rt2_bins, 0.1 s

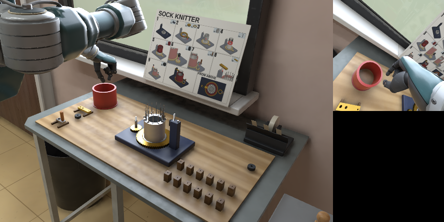R 619 120 151, 6 -2 -100, 95 -31 6, 5, tips 15 33 124, 16 61 126, 7 44 74, -10 41 66, -22 39 59. Base. Camera -298 -618 636, 79 39 -48, 46 -89 4

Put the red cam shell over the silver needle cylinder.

0 132 136 126 128 128 128 241 128 128 128 128 128 128 128 128 128 128 128 128 128 128 128 128 128 128
